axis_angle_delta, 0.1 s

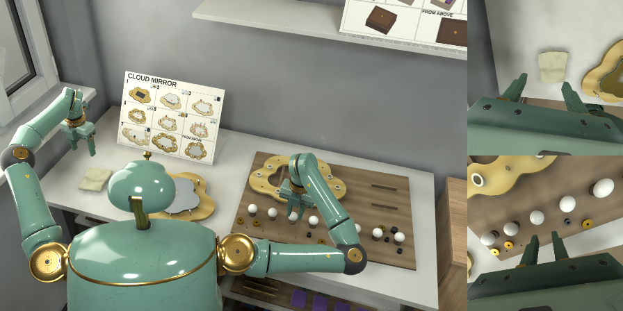R 375 -452 88, 0 1 -100, -48 -88 -1, 26. L 674 269 140, 0 -1 -100, -46 -89 1, 70. Base. Camera -585 -162 1163, 76 -7 -65, -7 -100 2

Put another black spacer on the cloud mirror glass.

right position: -2.3 -3.9 -0.7; rotation: -0.27 0.05 -0.96 3.6; gripper: 3.1
left position: 0.0 0.0 0.1; rotation: -0.02 -0.99 -0.12 0.1
base: 0.0 0.0 0.0
